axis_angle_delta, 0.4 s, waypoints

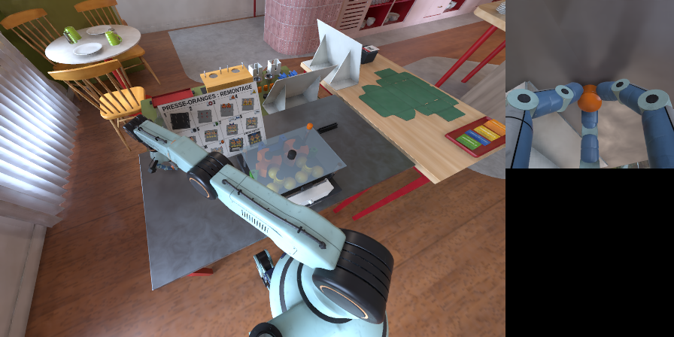R 586 361 816, 0 -7 -100, 86 51 -3, 16, tips 0 -16 145, 14 8 144, -14 8 145. Base. Camera 38 183 1488, 49 -21 -85, -38 -92 0

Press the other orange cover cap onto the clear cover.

position: -2.3 0.1 7.2; rotation: 0.48 0.87 0.03 0.5; gripper: 0.1; thumb: 0.0 1.8 -1.0; index: -2.5 -1.2 -1.6; middle: 2.5 -1.6 -1.9
base: 0.0 0.0 0.0
